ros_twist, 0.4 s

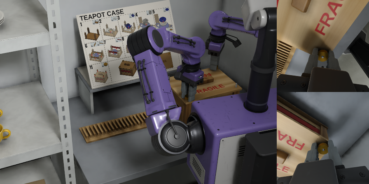R 665 -175 175, 1 0 -100, 78 -62 1, 26. L 473 23 174, 0 1 -100, -90 -45 0, 24. Base. Camera -870 629 1133, 80 -24 -54, -28 -96 1

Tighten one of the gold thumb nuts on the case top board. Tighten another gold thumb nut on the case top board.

right_twist: {linear: {x: 0.000, y: 0.000, z: 0.000}, angular: {x: -0.01, y: 0.00, z: -1.88}}
right_gripper: {position: 0.000}
left_twist: {linear: {x: 0.001, y: 0.001, z: 0.002}, angular: {x: -0.01, y: -0.01, z: -1.96}}
left_gripper: {position: 0.000}
cmd_vel: {linear: {x: 0.000, y: 0.000}, angular: {z: 0.000}}
